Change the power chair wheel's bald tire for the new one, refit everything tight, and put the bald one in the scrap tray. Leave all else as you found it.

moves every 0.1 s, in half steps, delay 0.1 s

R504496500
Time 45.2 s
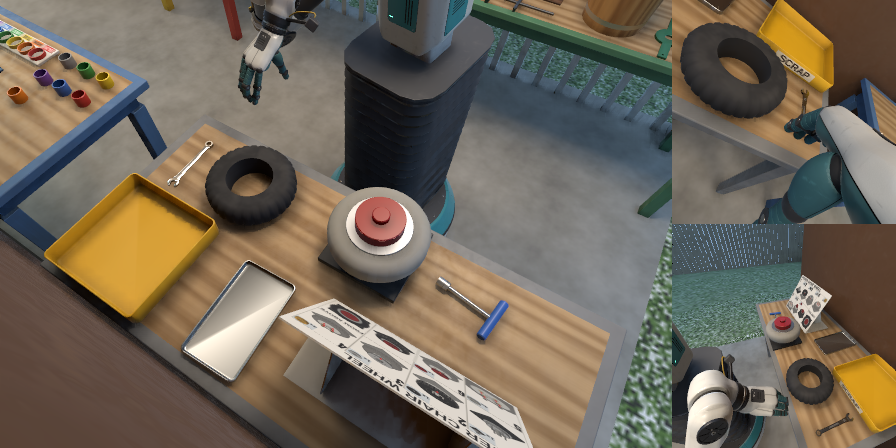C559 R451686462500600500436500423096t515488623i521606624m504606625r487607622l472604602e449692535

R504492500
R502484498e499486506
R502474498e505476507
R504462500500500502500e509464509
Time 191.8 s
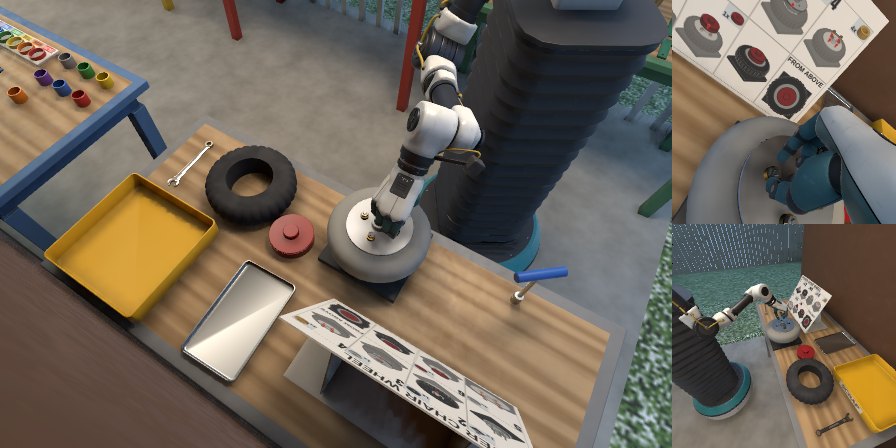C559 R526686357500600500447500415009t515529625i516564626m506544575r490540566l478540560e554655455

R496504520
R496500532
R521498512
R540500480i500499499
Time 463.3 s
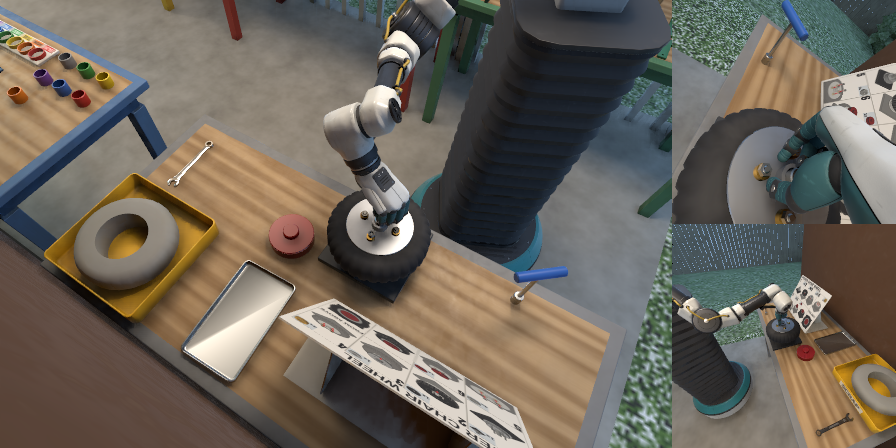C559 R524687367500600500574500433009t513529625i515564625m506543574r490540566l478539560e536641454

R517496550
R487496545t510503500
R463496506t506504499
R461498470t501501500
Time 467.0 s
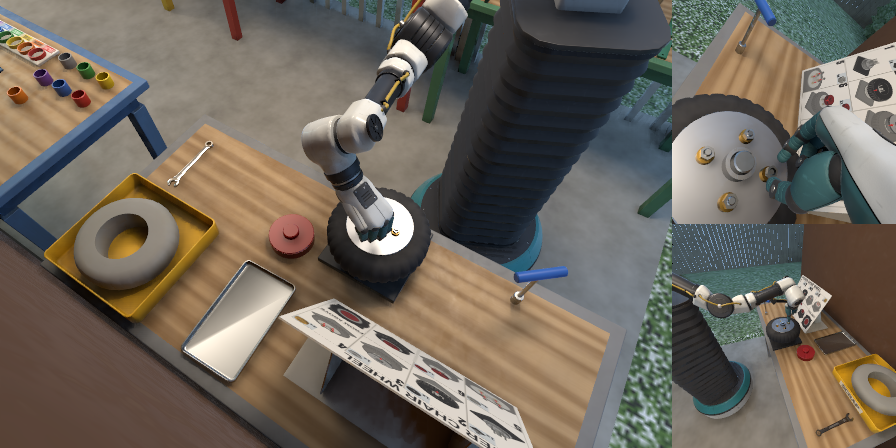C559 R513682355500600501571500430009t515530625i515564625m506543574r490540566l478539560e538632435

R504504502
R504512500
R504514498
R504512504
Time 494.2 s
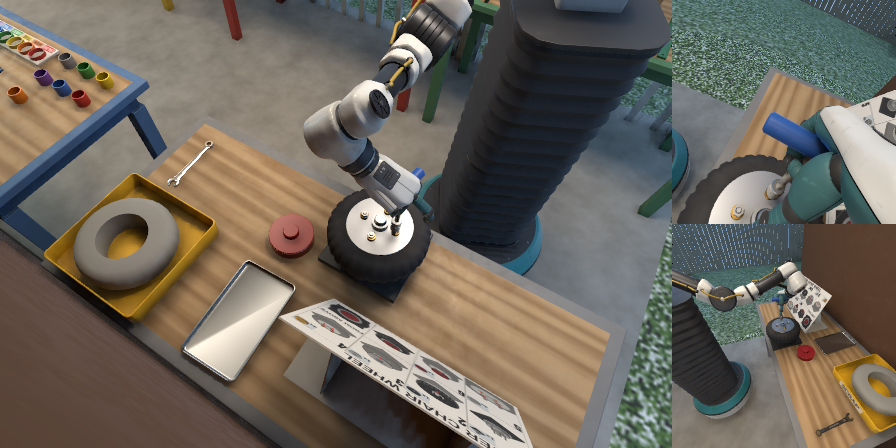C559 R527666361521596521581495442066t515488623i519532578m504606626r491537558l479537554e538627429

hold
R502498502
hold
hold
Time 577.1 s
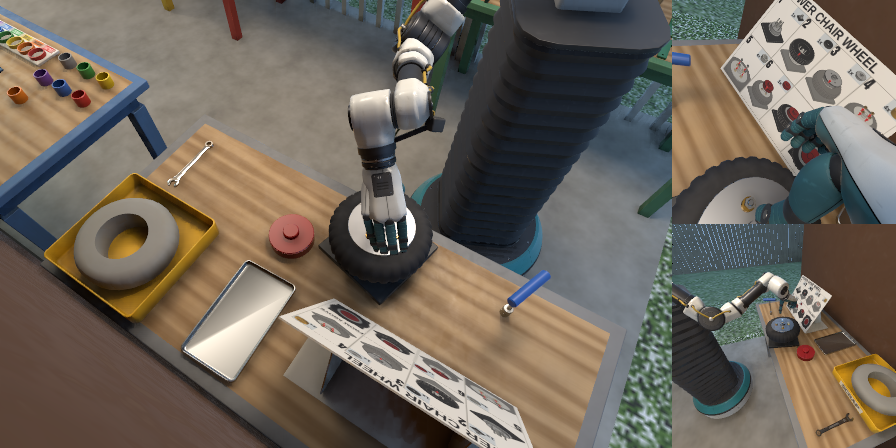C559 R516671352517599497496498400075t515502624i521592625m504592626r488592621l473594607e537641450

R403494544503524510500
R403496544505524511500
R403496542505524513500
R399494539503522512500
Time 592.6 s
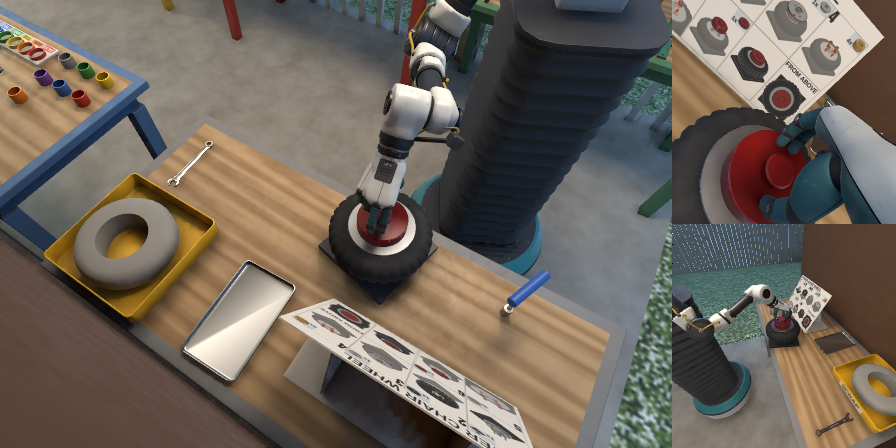C559 R519681362499600499462499408062t515508624i524585626m506585625r490541560l478540555e549653460

Rt500501500r500499505
R502478500r500499505l501499503
R504442498
R508424497495502493500
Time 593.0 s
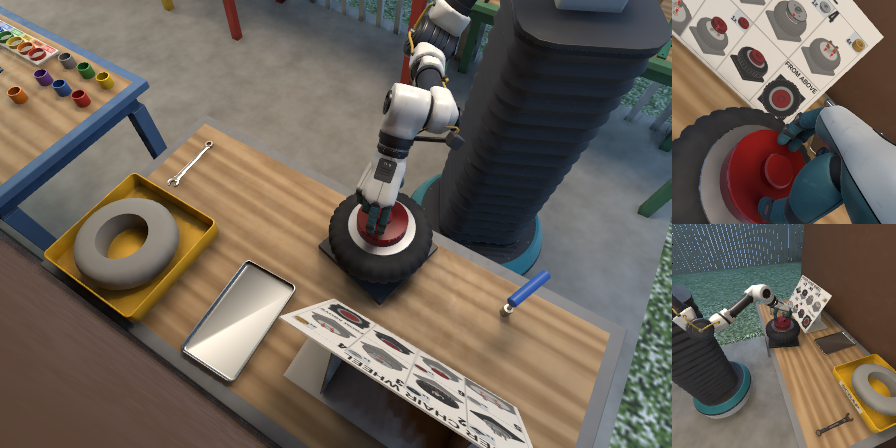C559 R519678362499600499462499408061t515509624i524584625m506585625r490540565l479538558e548651460

R515430494488508481500l500501501
R523450490479514468500
R530474487471518457500
R534492486467520450500
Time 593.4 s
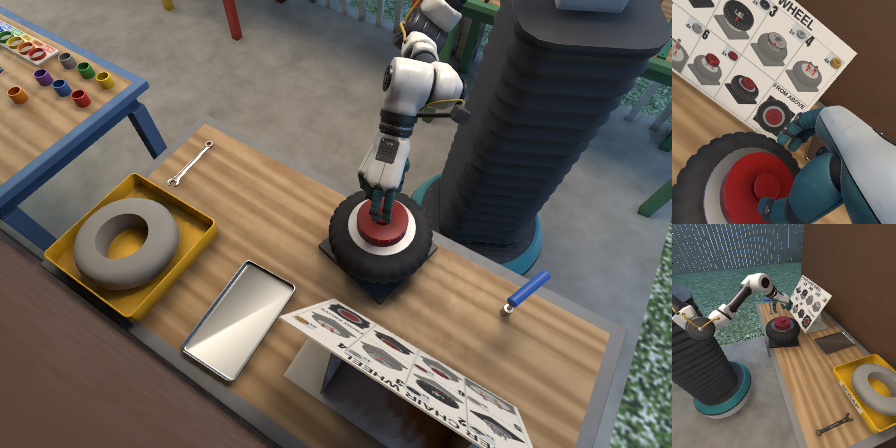C559 R524665359520597483453495412060t515509624i524584625m506585625r490540566l479539559e540647464

R538500482467520450500
R540504480467520450500
R543506479465520450500
R541504478467520450500
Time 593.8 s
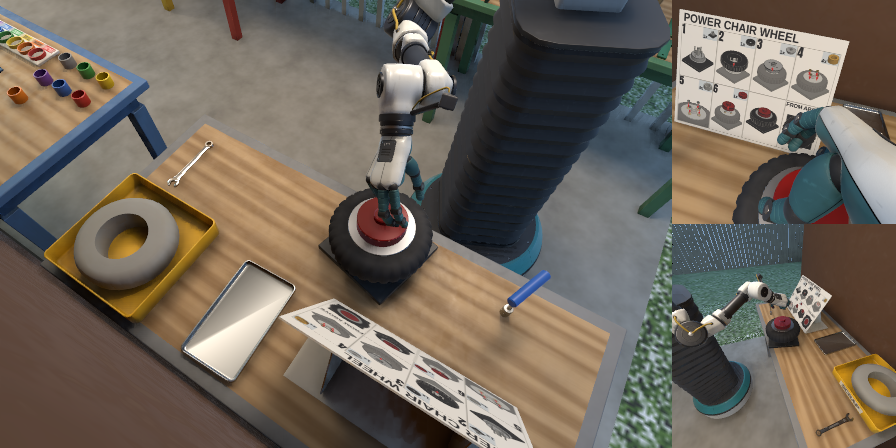C559 R532665355546579460440494420060t515509624i524584625m506585625r490540566l479539559e540648472

R538504480467520450500
R530504485474516463500
R515502494488508483500
hold
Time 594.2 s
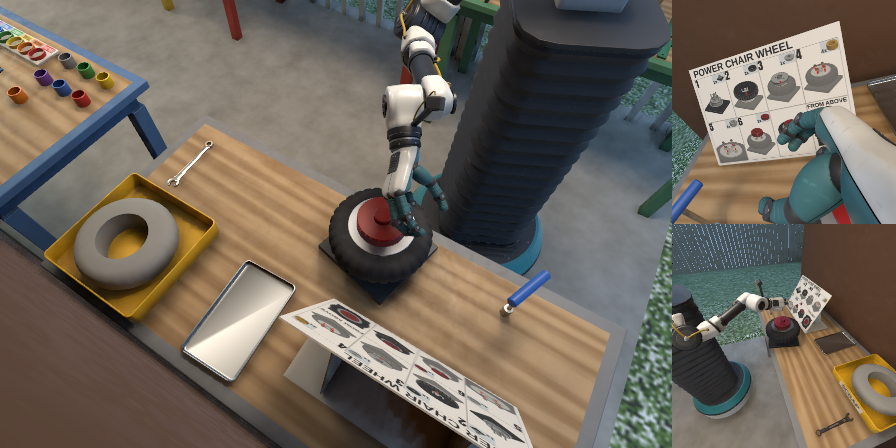C559 R539666350560552439429500430060t515509624i524584625m506585625r490540566l479539559e546652475

R502496500
R502496500500500500500
hold
B501503499
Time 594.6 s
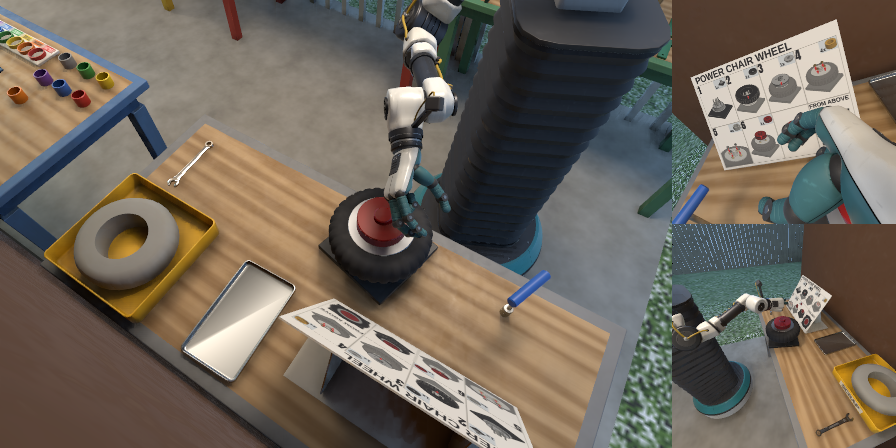C559 R539665350560552439429500430060t515509624i524584625m506585625r490540566l479539559e546652475

B503512495
B507525490
B510537486
B513548482
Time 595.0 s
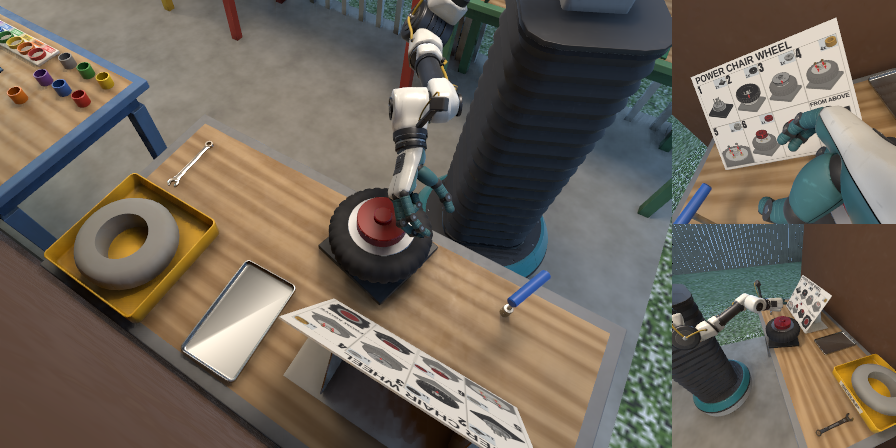C559 R544666350559552437427500432060t515509624i524584625m506585625r490540566l479539559e556653474

B516555479
B518559477
B518560477
B516557478
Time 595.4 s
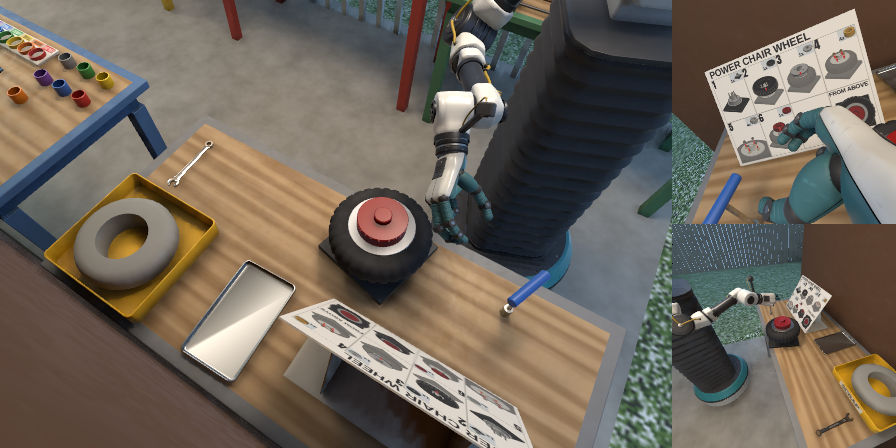C559 R562665344554552434423500437060t515509624i524584625m506585625r490540566l479539559e579652469

B515553479
B513545482
B510535487
B506521492
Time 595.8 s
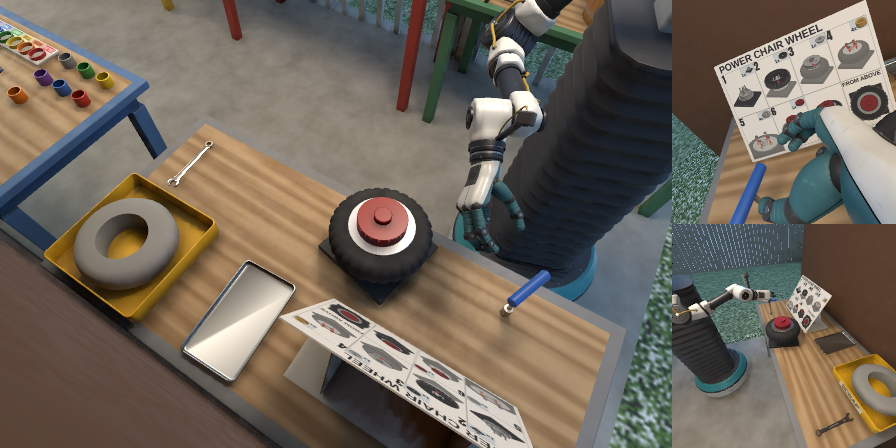C559 R574665340550552431419500441060t515509624i524584625m506585625r490540566l479539559e597652464

B502509496
hold
R495498506
hold
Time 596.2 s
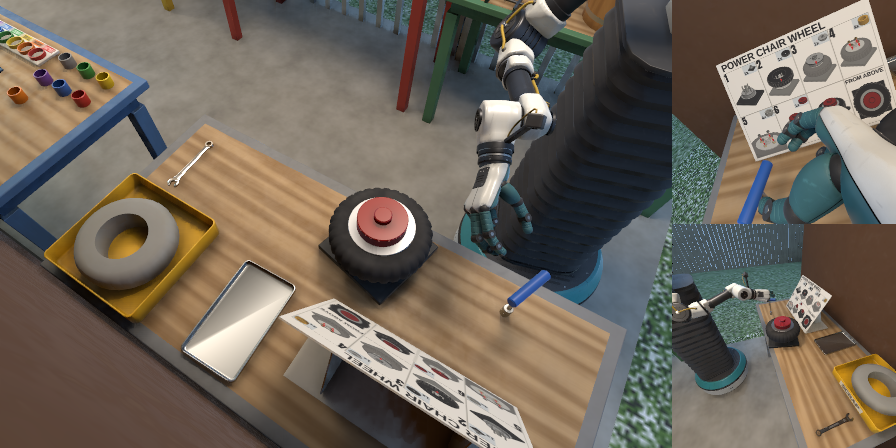C559 R573666341550552431419500441060t515509624i524584625m506585625r490540566l479539559e599652463

hold
hold
hold
hold
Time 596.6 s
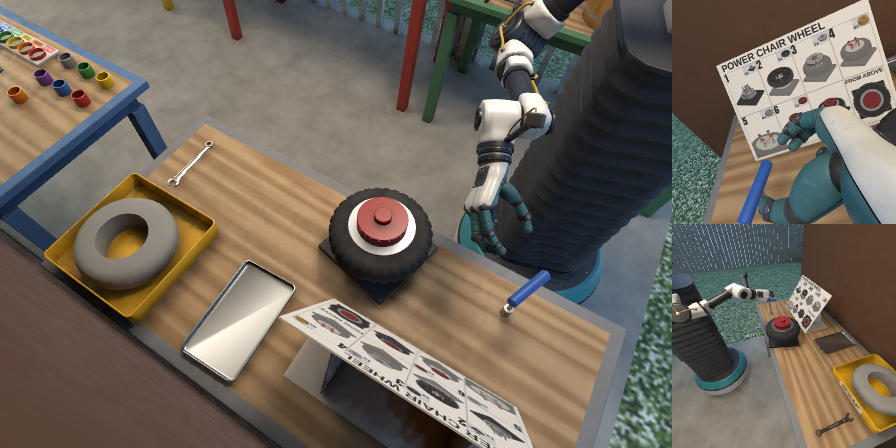C559 R575665340550552431419500441060t515509624i524584625m506585625r490540566l479539559e600653463

hold
hold
R507526493485500490500t500507500i500494500m500494500
R514554483472498479500t500513500i500488500m500488500
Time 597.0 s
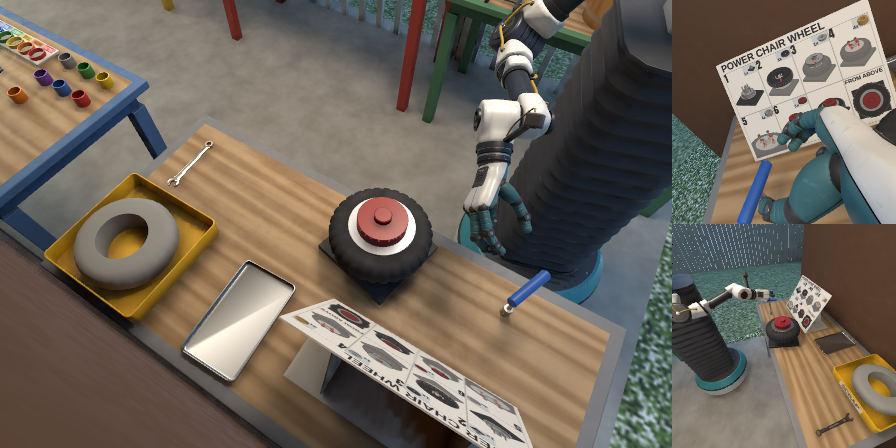C559 R575667340552548429419499441059t515510624i524583625m506584625r490540566l479539559e601653463

R514562483470500479500i500488500m500488500
R507542491477502485500t500502500i500499500m500499500
R504530496485500490500t500506500i500498500m500498500r500500498l500500499
R502524498489500493500t500502500i500498500m500498500r499500500l501500500
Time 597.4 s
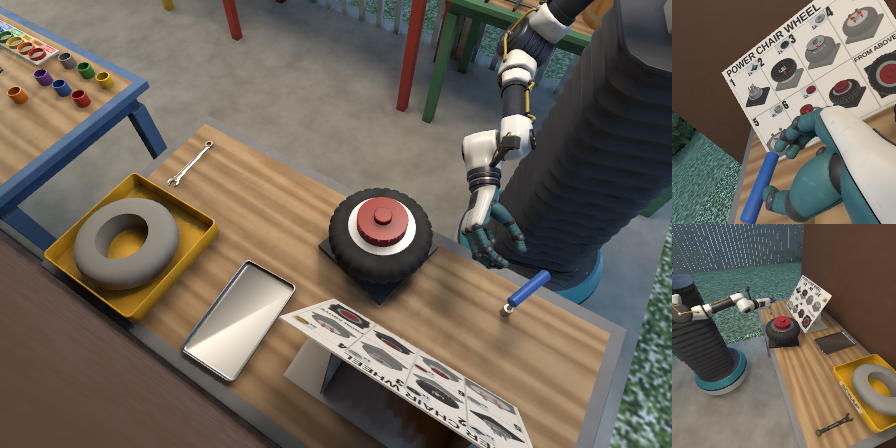C559 R576678337557527422419499441039t515521624i524575625m506575625r490540565l478539559e604655461

R504524498489500493500r500500501
R506526497491500491500t500503500i500497500r500500501
R506526497491500491500t500500501i500499500
R508528497491498493500t500504500i500498500m500498500r500500499
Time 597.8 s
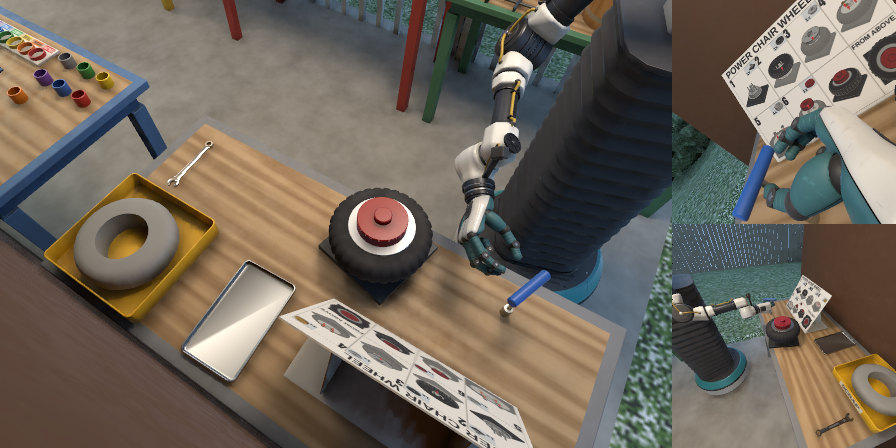C559 R577684336558517420419500441033t515523625i524571625m506572625r490540566l479539559e602654459

R506528497489498493500t500499500i500501500m500499500r500500499
R507528495489500493500i500501500r500501500
R507528495487500492500i500501500r500500501
R509526493487500491500
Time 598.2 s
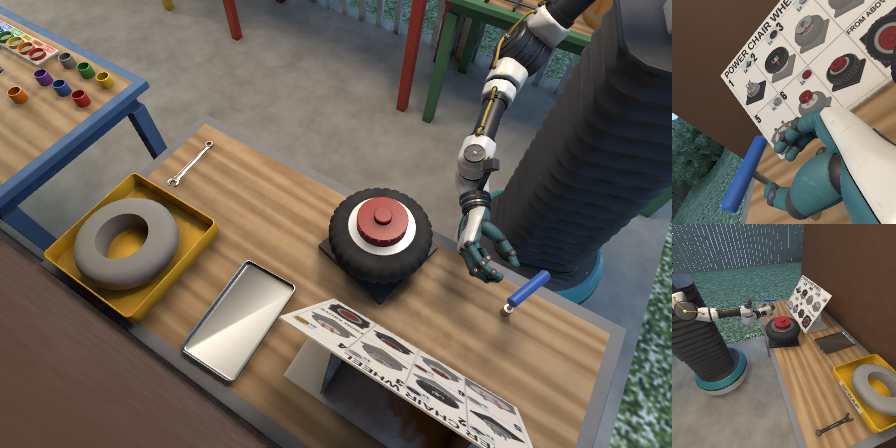C559 R578690335559508419419500441033t515523624i524571625m506571625r490540566l479539559e601653453

R514520479489500493500
R524514464492500495500
R523506470
hold
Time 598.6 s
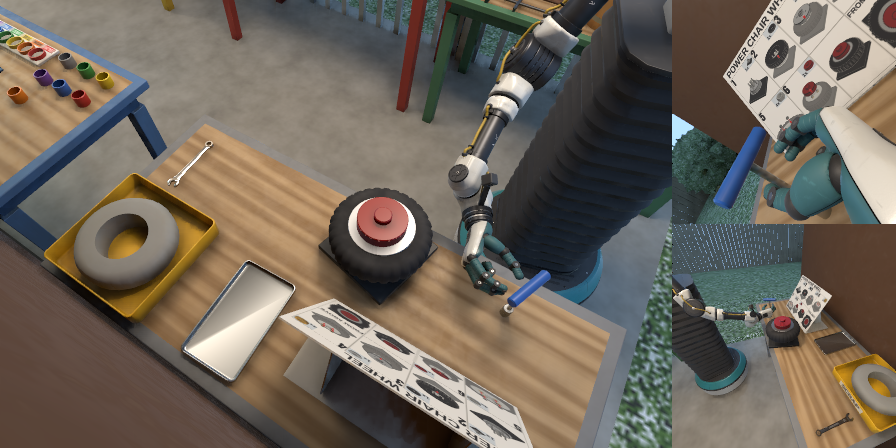C559 R582694330559500419419499441033t515522624i524571625m506571625r490540567l479539559e604654443

R502498500
hold
R502496500
R509496489
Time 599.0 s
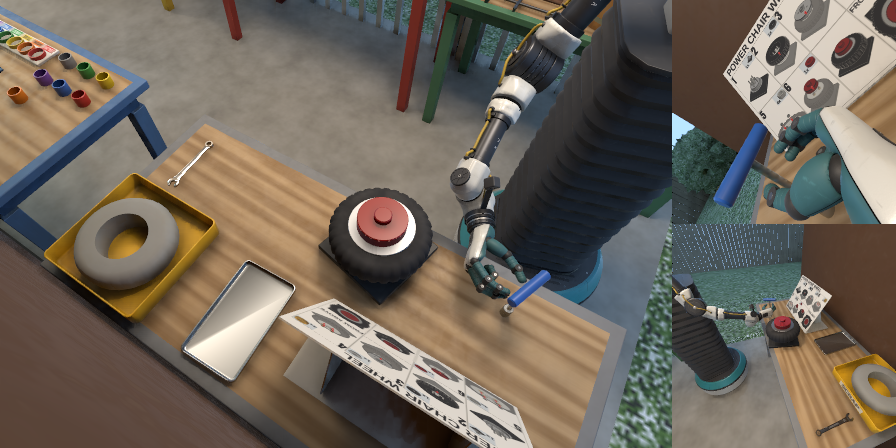C559 R582694329559500419419500441033t515522624i524571625m506571625r490540567l479539559e604654442

R517498476
R521498472
R519496478
R512494485
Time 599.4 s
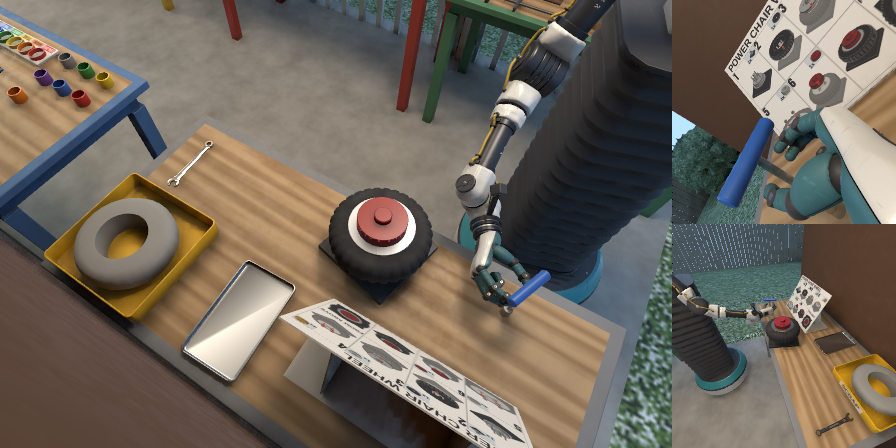C559 R585694324559500419419500441033t515522624i524571625m506571625r490540567l479539559e606654438

R509498491
R506498497
R504496498
hold
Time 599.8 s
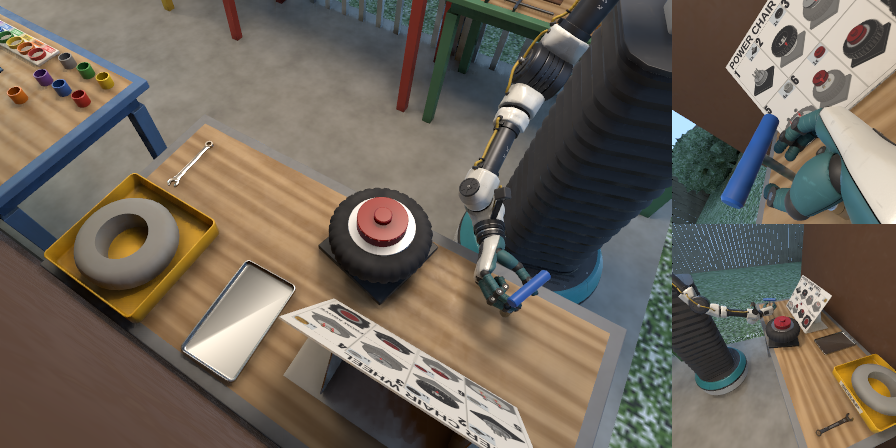C559 R586694323559500419419500441033t515522624i524571625m506571625r490540567l479539559e607654437

hold
Rt500503500i500496500m500497500
Rt500505500i500495500m500496500
Ri500495500m500496500
Rt500504500i500495500m500496500
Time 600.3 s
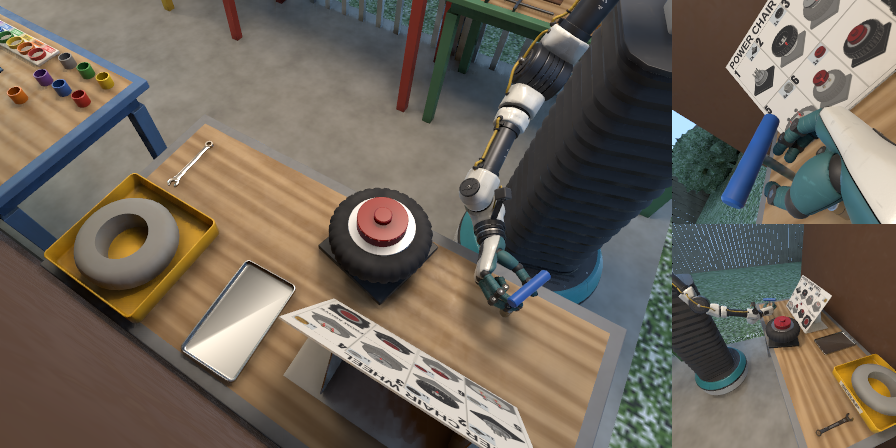C559 R586694323559500419419500441025t515526624i524567625m506567625r490540567l479539559e607654436

Rt500504500i500495500m500496500
Rt500504500i500495500m500496500
Rt500504500i500495500m500496500
Rt500504500i500495500m500496500
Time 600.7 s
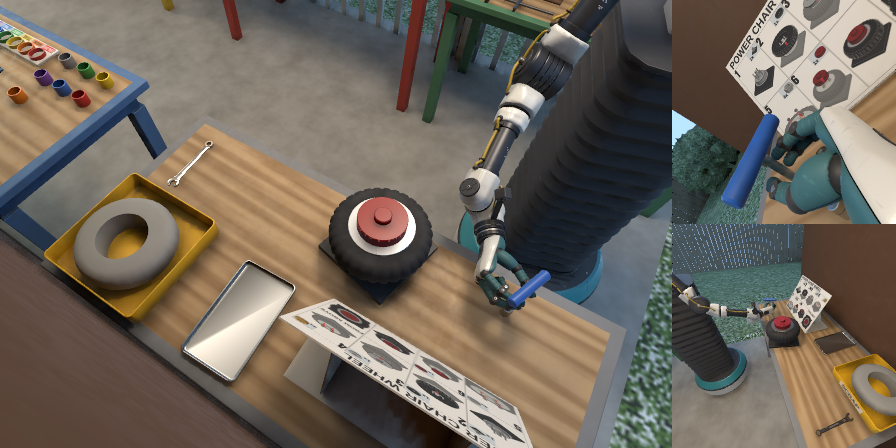C559 R586694323559500419419500441016t515531624i524561626m506563625r490540567l479539559e607654437

Rt500504500i500495500m500496500
Rt500504500i500494500m500496500
Rt499504500i500494500m500496500
Rt499504500i500494500m500496500
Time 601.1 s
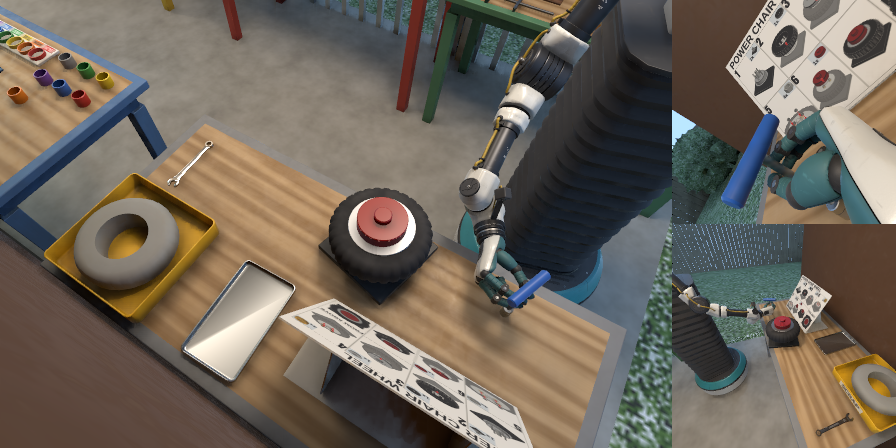C559 R586694323559500419419500441004t515536624i524554626m506557625r490540567l479539559e607654437

Rt500504500m500496500
Rt500500499m500496500
Rt500499500m500496500
Rt500504499i499496499m500500499r500500499
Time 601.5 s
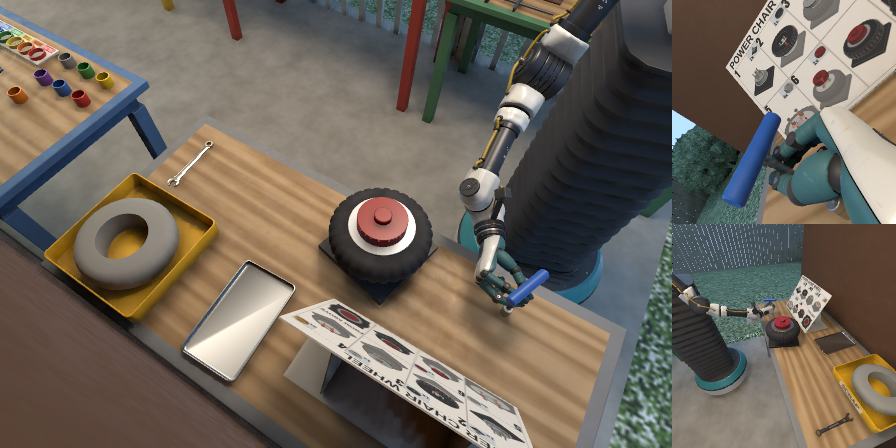C559 R586694323559500419419500441001t515536624i524552626m506553625r490540567l479539559e607654437

Rt501510497i499495498m500499498r500500498l500500499
Rt502515495i498492497m500497497r500500497l500500497
Rt502515495i498492497m500496498r500500497
Rt501512496i497492497r500500497
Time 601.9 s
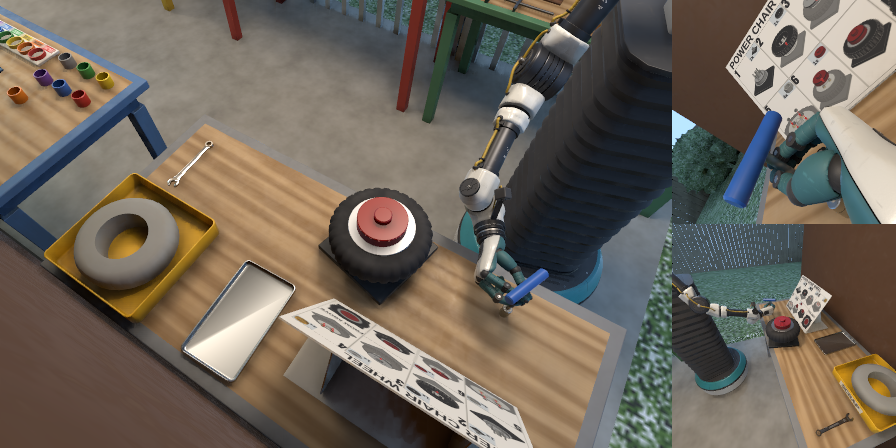C559 R586694323559500419419500441000t515542623i524549625m506551623r490540563l479539557e607654437

Rr500500497l501500498
Rt502510496i498494497r500500497l501501498
Rr500500497l501501498
Rr500500497l500500498
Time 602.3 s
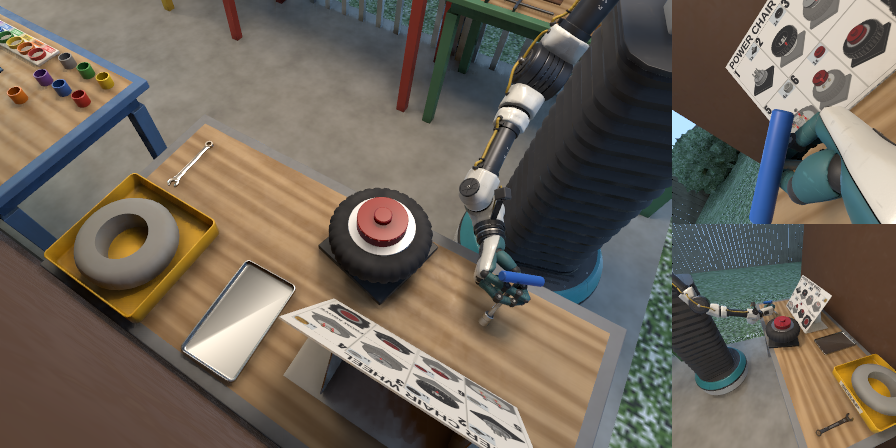C559 R586694323559500419419500441000t514543623i524549625m506551623r490540561l479540555e607654437

Rl500500498
R506496499502498504500t502509497r500501497l500500498
R519500496510492515500l500501498
R527504493517488526500
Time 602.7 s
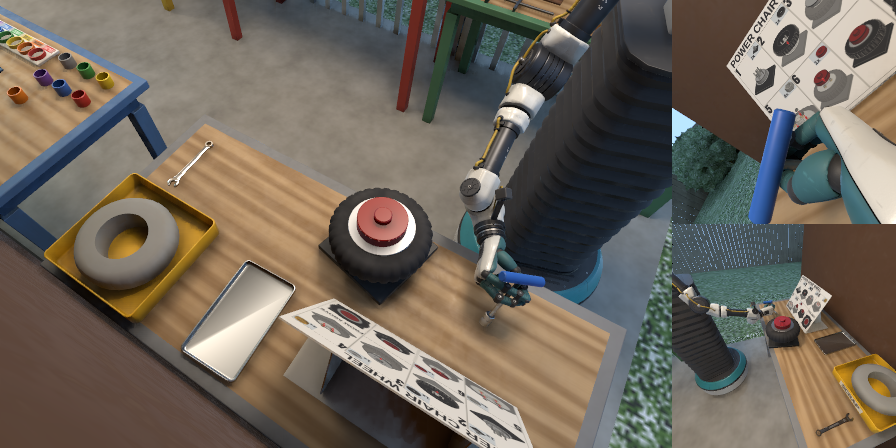C559 R588695322561506421421498439000t515543623i524549625m506551623r490541557l479540552e607654437

R525504493519488530500r499501499l500501499
R521504492519488530500r499501499l500501499
R517506492521488530500r499501499
R517506492521488530500r500502499
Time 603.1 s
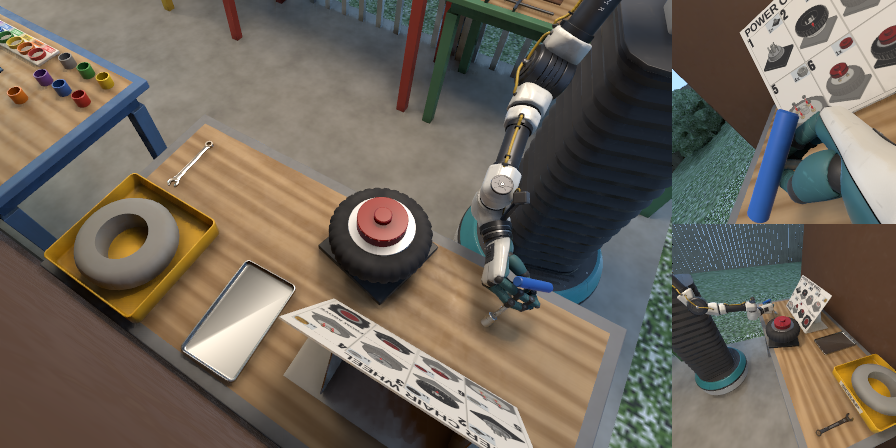C559 R592698321564530429428490431000t515543623i524549625m506551623r490542556l478542551e612656438

R517506494521490530500
R517508494519488530500
R517510494519488530500
R517508494521488532500
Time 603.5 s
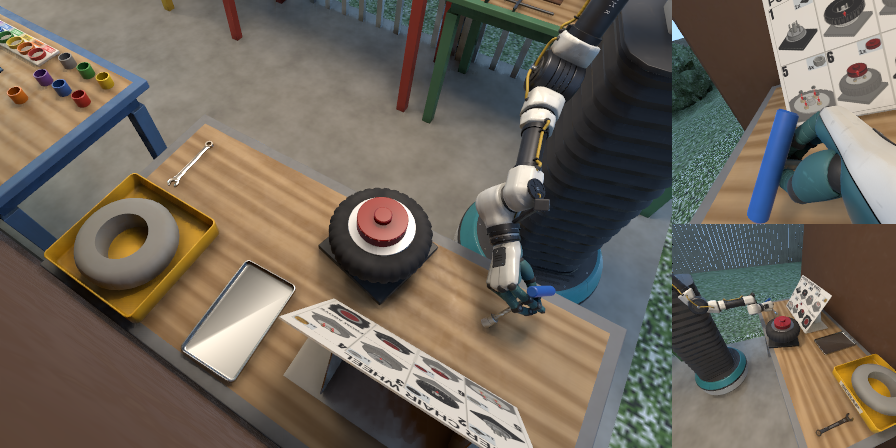C559 R596702320559556443439485422000t515543623i524549625m506551623r490543556l478542551e617658436

R517508492521488530500
R511506491517490526500
R507502495508494515500t502508497i498494498
Rt501503499i499496499m500500501
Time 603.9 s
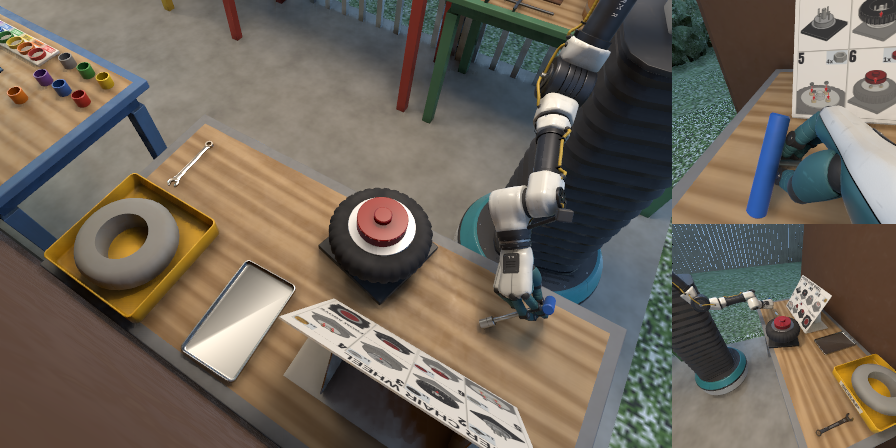C559 R597704318553570452446485417000t515543623i524550625m506551623r490543556l478542551e621658431

Rt501502500i499497499m500501501r500500501
Rl500500501
Ri499496499
Rr500499501
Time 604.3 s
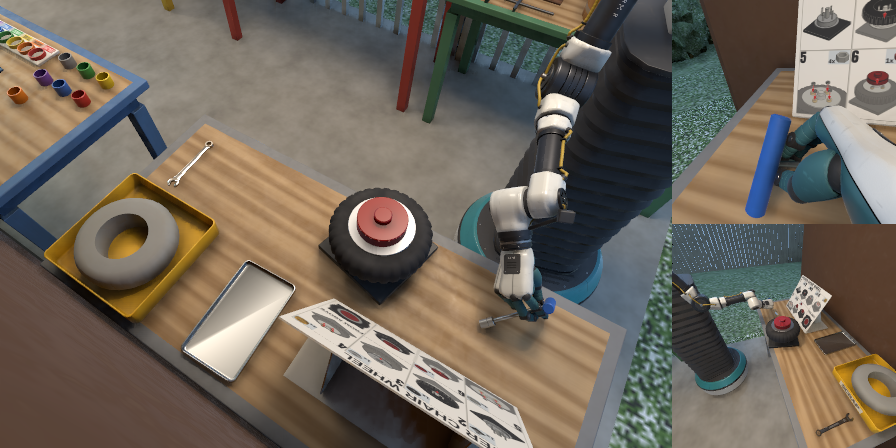C559 R597704318553570452446485417000t514542624i524550625m506552624r490543557l478542551e621658431

R506498497507496511500m500499500l501499501
R513504493516492522500t501504499
R515506490519488528500t501505498i498495498
R513510487519488530500
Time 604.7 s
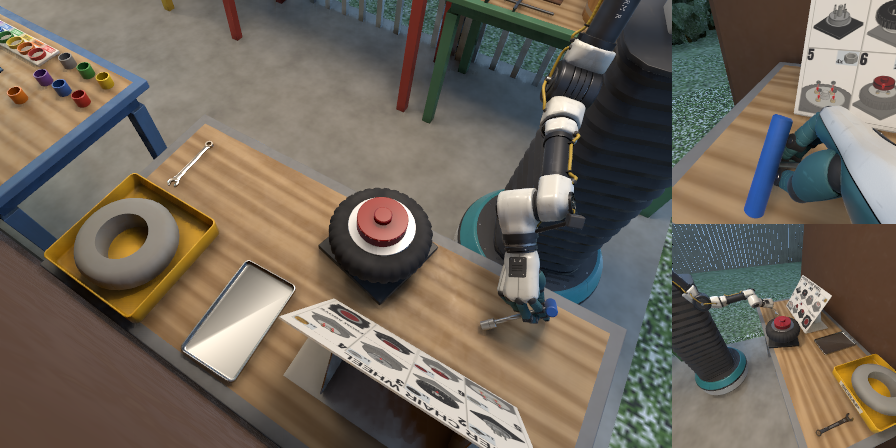C559 R599706317546580462453486413000t514541624i524549625m506551624r490542557l479541552e624657427

R512510485519488530500t502506498m500499499
R514514485521488530500i498495498r500501500l500501500
R512514485519488530500r500501499
R512514485519486530500t501507498m500499500l500501499
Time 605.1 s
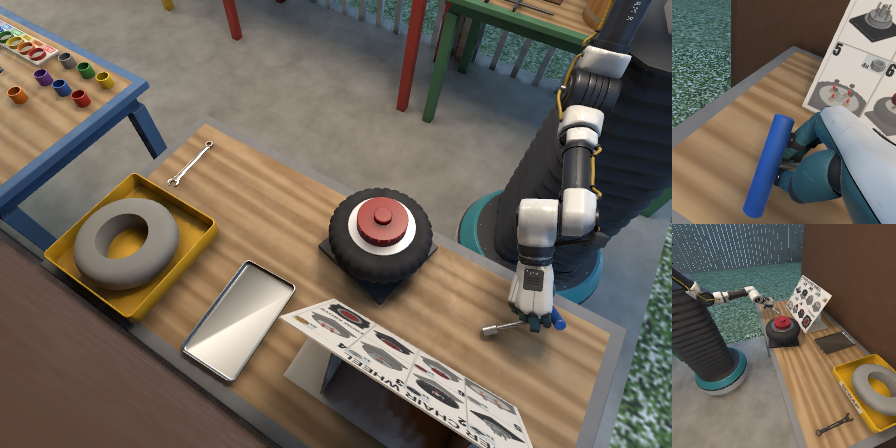C559 R600710314529593478464489407000t514542624i524549625m506551624r490543557l478541552e629654419

R509516487521486530500
R508516487519488530500m500498500
R506516487519488530500m500498499
R505512489519488530500t502507498r499500499
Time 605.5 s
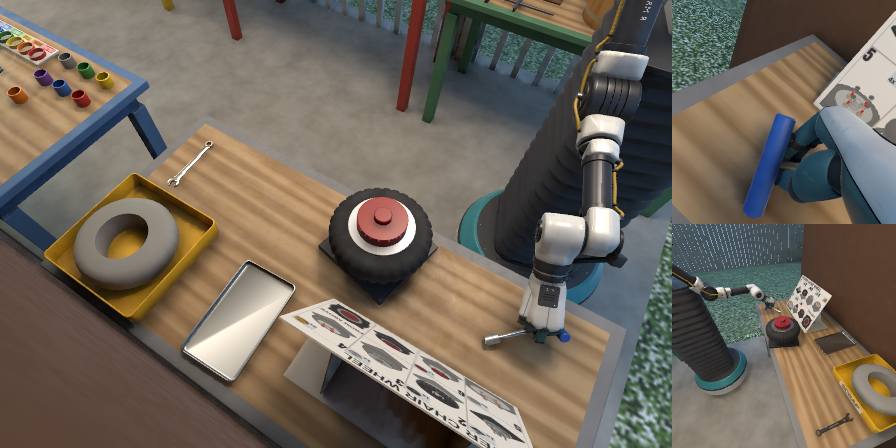C559 R601715312509599494475497403000t514542624i524549625m506551624r490543557l478542551e633649409

R505506492512492519500t502508497i498494498
R502504498505498509500m500498499
hold
Ri498493497
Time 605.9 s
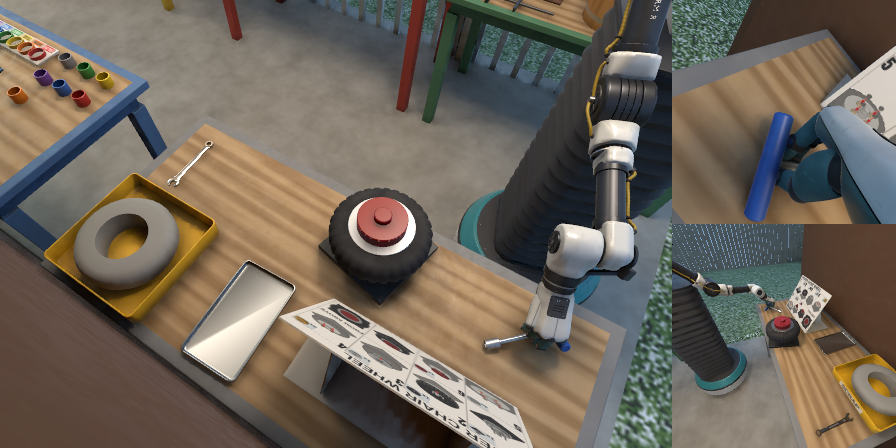C559 R600717311500600500478500402000t514542623i523549625m506551624r489543556l478542551e634646405

R504496502
Rt502509497
hold
Rt501507498i499495498
Rt501504499i499497499m500499500
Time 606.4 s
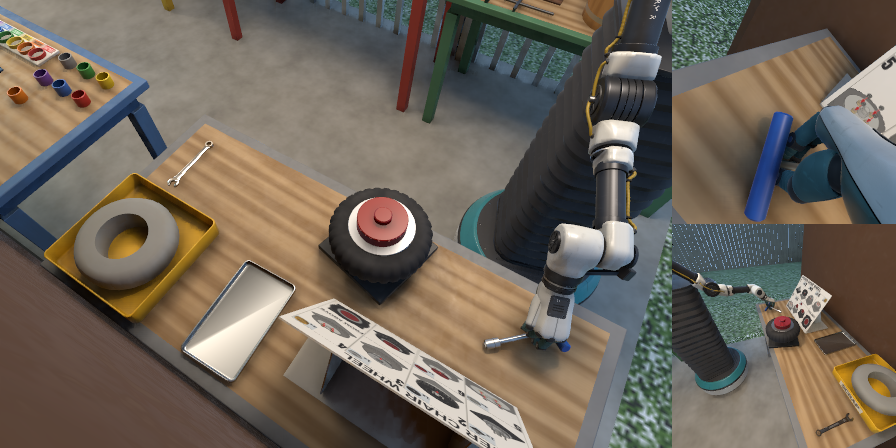C559 R601717311500600500478500402000t514542624i524549625m506551624r489543556l478542551e634646405

Rt500501500i500499500m500499500
Rt500498500i500502500m500502500
Rt500496500i501506501m500504500
hold
hold
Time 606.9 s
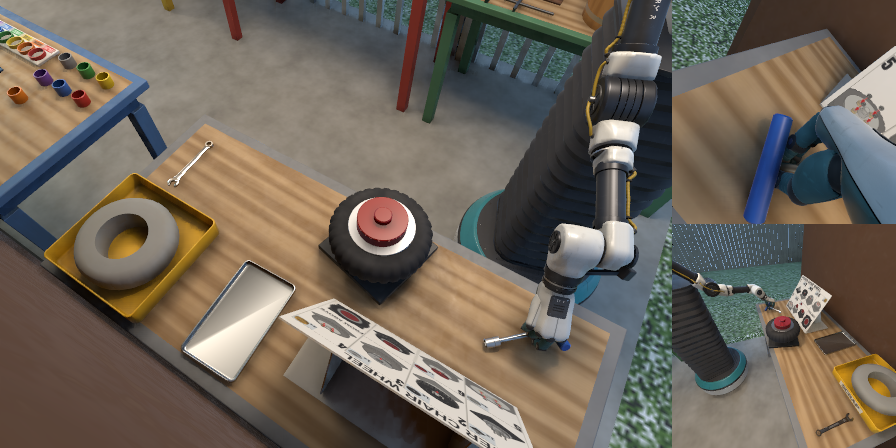C559 R601717311500600500478500402000t514538624i524551626m506554624r489543556l478542551e634646405

Ri500506501
Ri500507500
Ri501508500
Rt501502499i501504499m500499499
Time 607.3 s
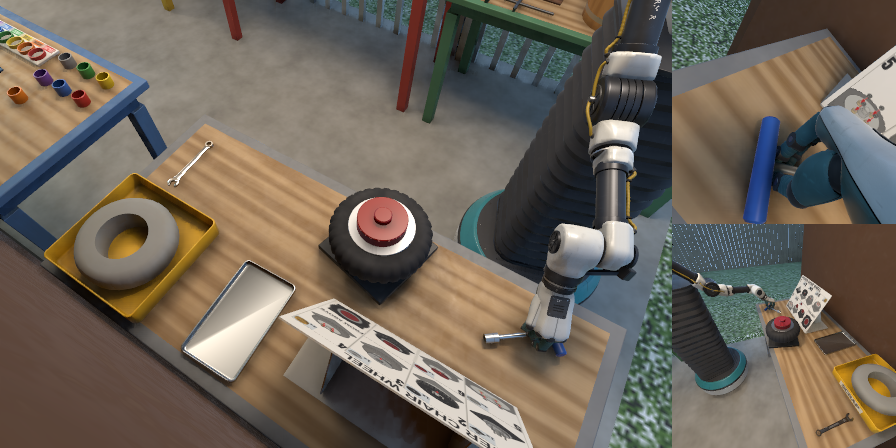C559 R601717311500600500478500402004t514537624i524556626m506556625r489543556l478542551e634646405

Ri500497499
hold
Ri499495499
Ri499496499m500499499
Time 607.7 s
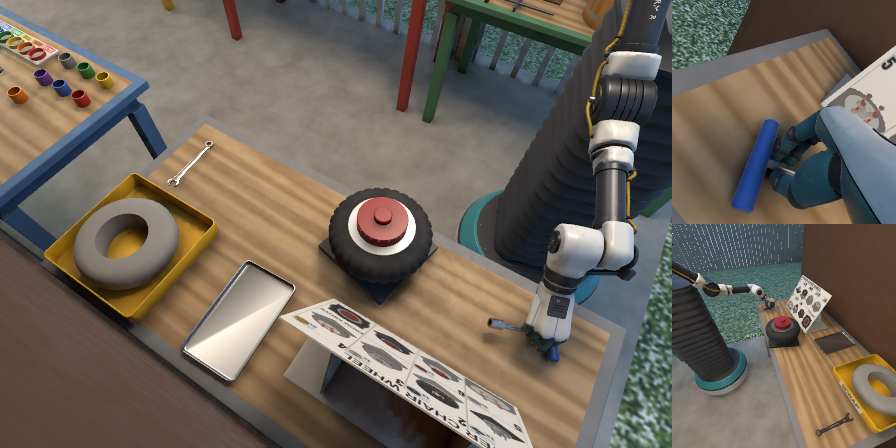C559 R601717311500600500478500402003t514537624i524555626m506556624r489543556l478542551e634646405

Ri499496499m500498499
hold
Rt500498499i500504499m500503500r500498502l500499501
Rt501497500i500506499m500504501r500499504l501498505
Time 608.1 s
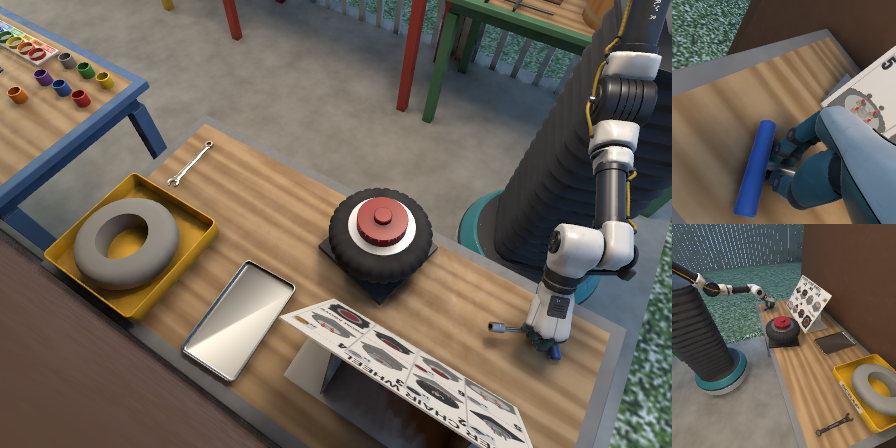C559 R601717311500600500478500402005t514536623i524555625m507557624r490542557l478541552e634646405

Rt501496500i500507499m499505501l500499504
Rt501496501m499504501r500499506l501498504
Rt501499501i500502501r500499506l501499505
Rt500503500i500499501m500499500l501499504
